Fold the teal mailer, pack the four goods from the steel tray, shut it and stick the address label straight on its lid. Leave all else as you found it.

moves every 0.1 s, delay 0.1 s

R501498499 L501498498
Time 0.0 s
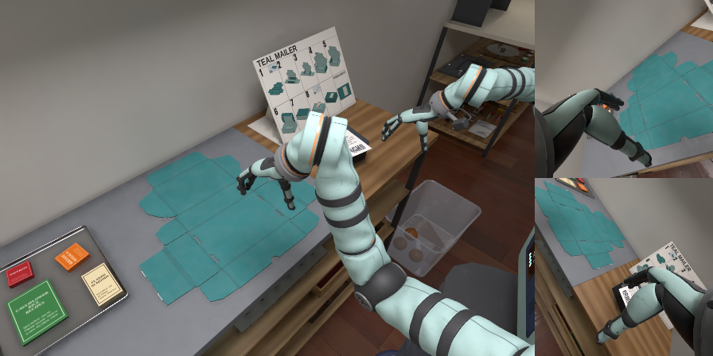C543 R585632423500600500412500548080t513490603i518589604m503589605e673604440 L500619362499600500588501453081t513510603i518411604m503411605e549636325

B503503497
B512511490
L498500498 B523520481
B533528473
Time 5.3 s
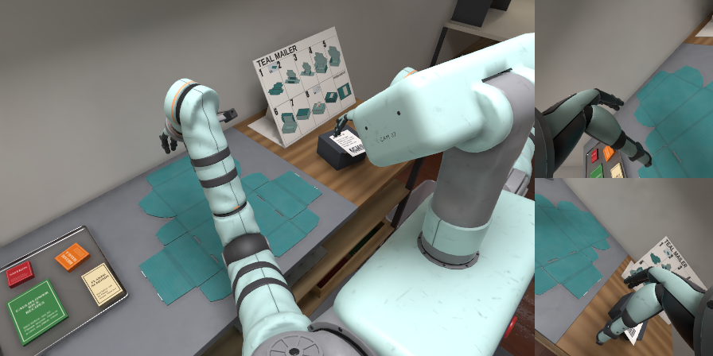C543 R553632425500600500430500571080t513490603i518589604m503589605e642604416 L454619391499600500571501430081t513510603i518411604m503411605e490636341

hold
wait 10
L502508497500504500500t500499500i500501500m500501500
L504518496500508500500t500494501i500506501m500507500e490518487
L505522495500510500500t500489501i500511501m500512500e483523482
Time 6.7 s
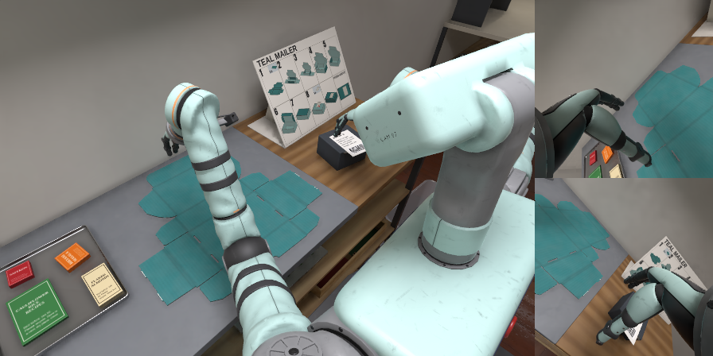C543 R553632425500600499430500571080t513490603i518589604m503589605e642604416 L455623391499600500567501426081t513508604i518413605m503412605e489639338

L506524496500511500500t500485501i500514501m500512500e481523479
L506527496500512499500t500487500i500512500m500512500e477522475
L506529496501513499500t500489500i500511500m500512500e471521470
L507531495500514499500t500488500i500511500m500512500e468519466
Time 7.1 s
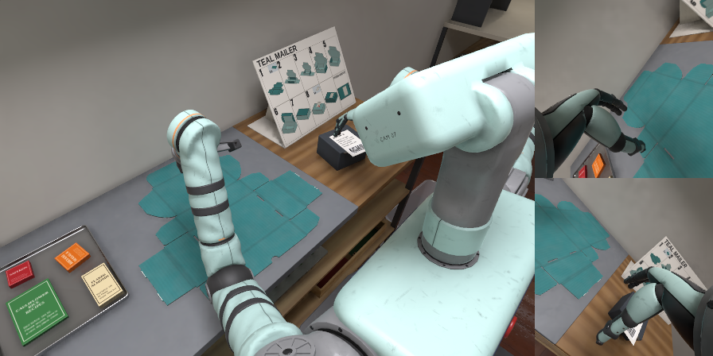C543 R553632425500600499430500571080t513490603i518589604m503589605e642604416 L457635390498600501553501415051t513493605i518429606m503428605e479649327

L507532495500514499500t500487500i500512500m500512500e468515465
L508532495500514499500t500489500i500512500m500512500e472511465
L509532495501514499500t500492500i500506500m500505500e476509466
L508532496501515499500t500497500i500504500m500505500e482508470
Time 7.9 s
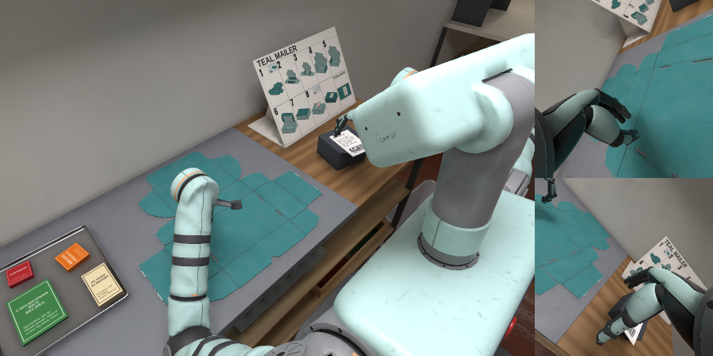C543 R553632425500600499430500571080t513490603i518589604m503589605e642604416 L464664387499600500513500401018t513476604i518447605m503444605e467660304

L505525496501511499500t501492498i500505499m500503499
L505523496501510500500t500501500i500498500m500500501
L505520497500509500500m500499501
L504511498500506500500
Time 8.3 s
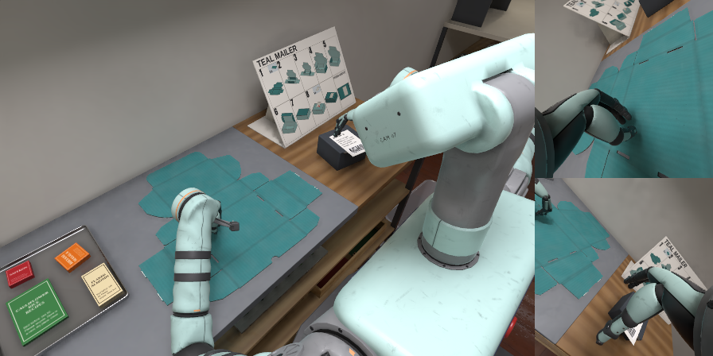C543 R553632425500600500430500571080t513490603i518589604m503589605e642604416 L467675386500600501498501400016t513474604i518446605m503445605e468664299

hold
hold
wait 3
L500497497
hold
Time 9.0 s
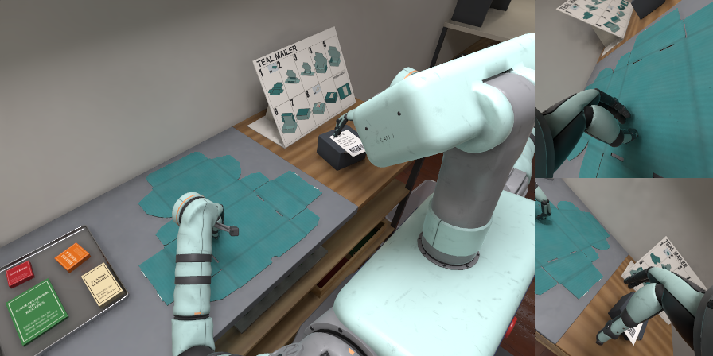C543 R553632425500600500430500571080t513490603i518589604m503589605e642604416 L467676386500600501496501400020t513477604i518444605m503444606e469664298

hold
L500498499
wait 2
L500500499
L500501499
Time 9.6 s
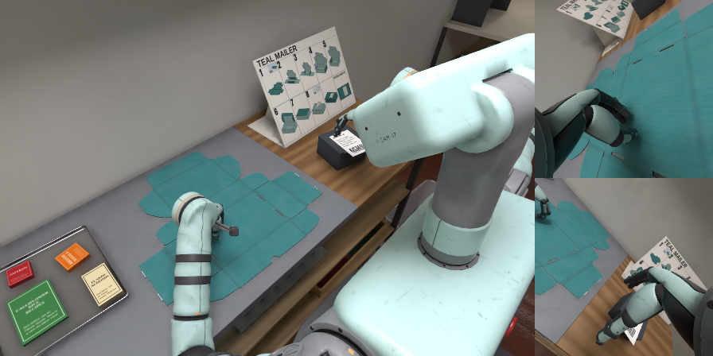C543 R553632425500600500430500571080t513490603i518589604m503589605e642604416 L467675386500600501496501400020t513477604i518444605m503444606e469664298

L500502498
L500502498
L500502499
L500502499
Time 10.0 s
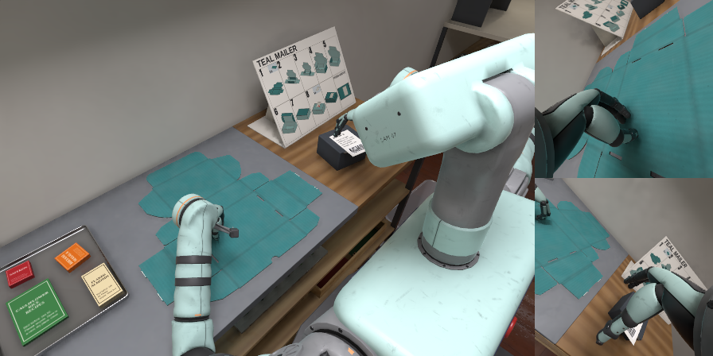C543 R553632425500600500430500571080t513490603i518589604m503589605e642604416 L467677386500600501496501400020t513477604i518444605m503444606e469664298

L500502498
L500502498
hold
hold
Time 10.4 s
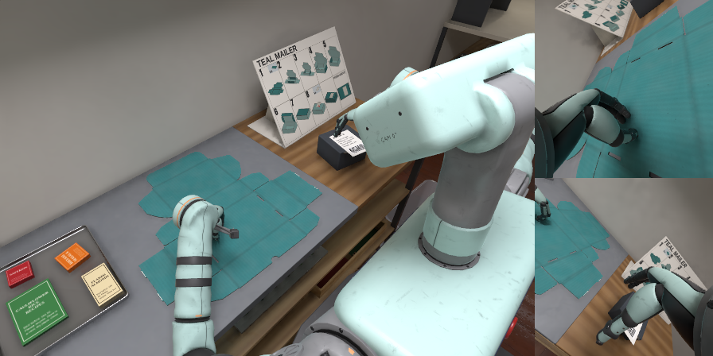C543 R553632424500600500430500571080t513490603i518589604m503589605e642604416 L467677386500600501496501400020t513476604i518444605m503444605e469665298

Lt500501501
Ri499500500m500496500 Li500501501
Ri498500500m500476497
Ri496500500m501455480
Ri496500500m501455466
Rm501473462
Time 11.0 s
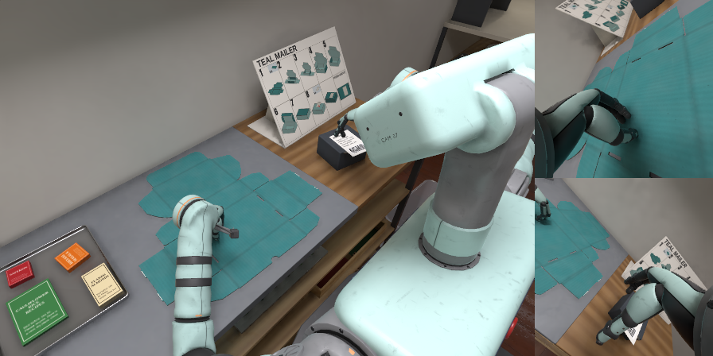C543 R553632425500600500430500571069t513490603i515589604m504554595e642604416 L467677386500600501496501400019t513477605i518445606m503444605e469665298

Rm501490476
Lt500502500i500500499
Rm500499496
Rm500500498
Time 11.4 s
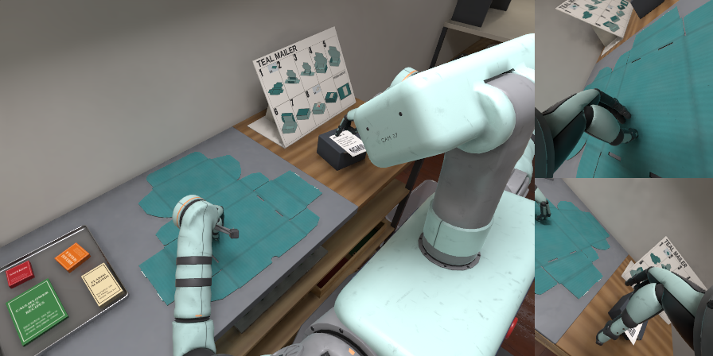C543 R553632425500600500430500571060t513490603i513588604m505537563e642604416 L467677386500600501496501400019t513476604i518445605m503444605e469665298

R500501500
R499508502499501500500e498513502
R498519503499502500500e495527503
R494530503499502500500e491540503
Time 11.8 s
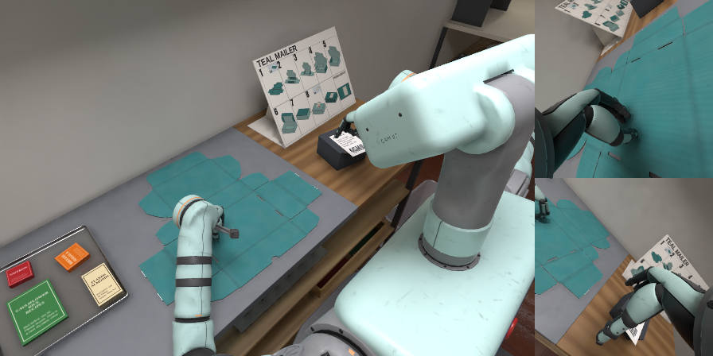C543 R553637426500600498431501572060t513489603i513588604m505537562e641610416 L467677386500600501496501400019t513476604i518445605m503444605e469665298

R488539499498501500500e484551503
R481546492498500500500e475561501
R470549481498498499500e464566498
R460547468499495500500e454566493 Lt500503501
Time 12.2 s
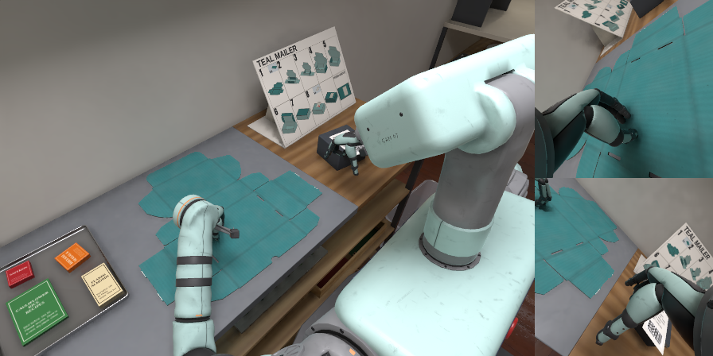C543 R544657422501600495431504572060t513489603i513588604m505537562e631635416 L467677386500600501496501400019t512477604i518445605m503444605e469664298

R452540455501491501500e446563487
R448529444503489503500e440556482
R448515438505488504500e438546478 Lt500503501
R453504437506487506500
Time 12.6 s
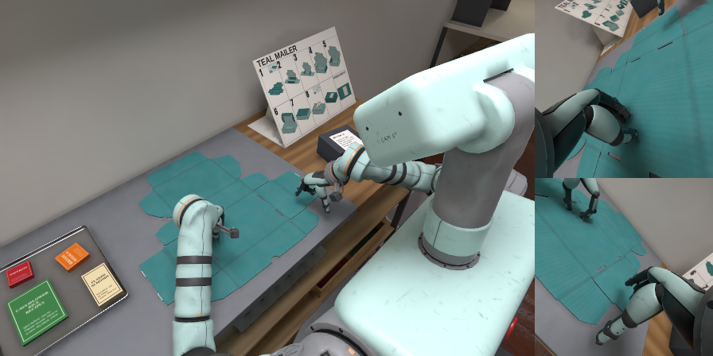C543 R523670400498600499420500561060t513489603i513588604m505537562e605660409 L467677386500600501496501400019t513476605i518445605m503444605e469664298

R461496441506488507500e449525476
R471492450505490506500
R480491463504493505500
R489494478502496504500 Lt500504500
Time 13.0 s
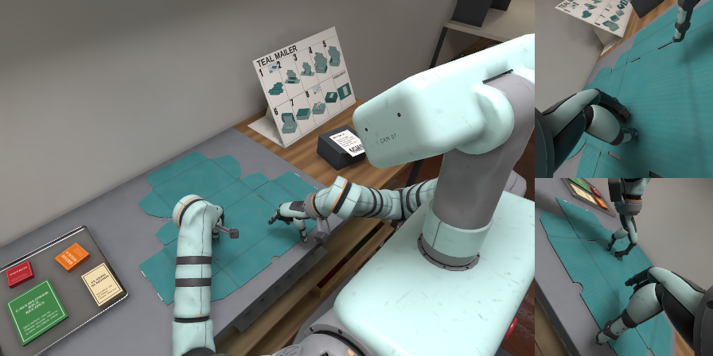C543 R509668379489599506413488548060t513489603i513588604m505537562e586668399 L467677386500600501496501400019t513476605i518445605m503444605e469664298

R497497491 L500502499
R500498498 Lt500505500
hold
Lt500504501
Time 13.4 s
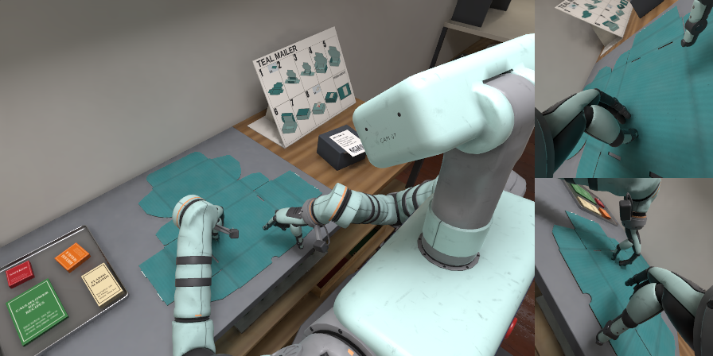C543 R508668377488599506413486546060t513489603i513588604m505537562e585668398 L467677386500600501496501400019t513477604i518445605m504445605e469665298

L500501498t500503501i500499501
Lt500497500i500501500m500501500
R501498499 Lt500492498i500505499m500503499
L500502499t500491498
Lt500494498i500503499m500501499
R500498499 Lt500499500i500499500m500499500
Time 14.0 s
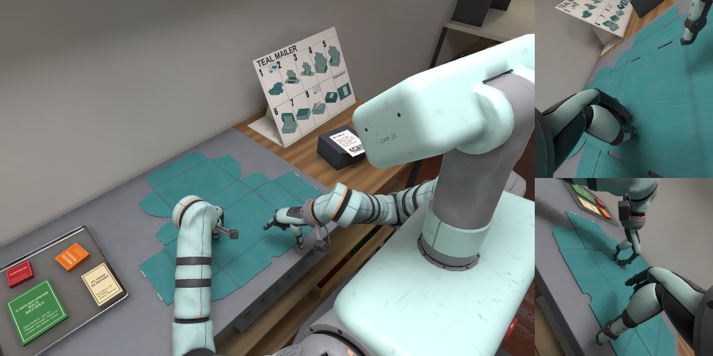C543 R508667376488599506413486546060t513489603i513588604m505537562e585668398 L467677386500600501496501400009t513470603i518449604m504447604e469665298

Lt500507502i500495501m500497501
L500502498i500494502
R501500499t500505501i500494501 Lt500508502i500493502m500497501
R501503499501500501500t500509500i500489495 Lt499509502m500497501
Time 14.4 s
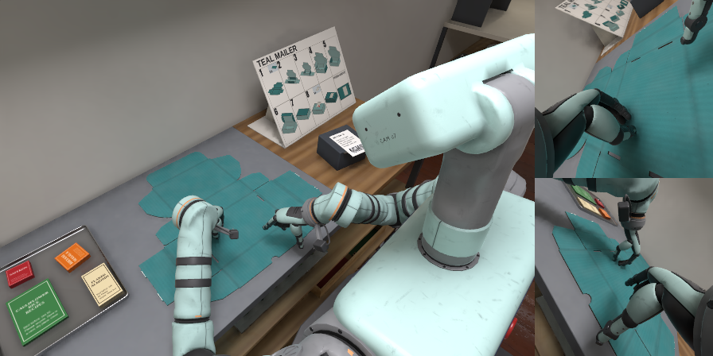C543 R508667376488599506413486546058t513490604i513586605m505537562e585668398 L467677386500600501496501400013t513472603i518447604m504446605e469665297

R500505499501500502500t500512495i500488491 Lt499509502i500494502m500497501
R500506498501499503500t500513488i500491488 L500502500t499509502i500493502
R500507497502500503500t500511487i500492489 Lt499510502m500498501
R500507497502500503500t500511491i500491494 Li501493501
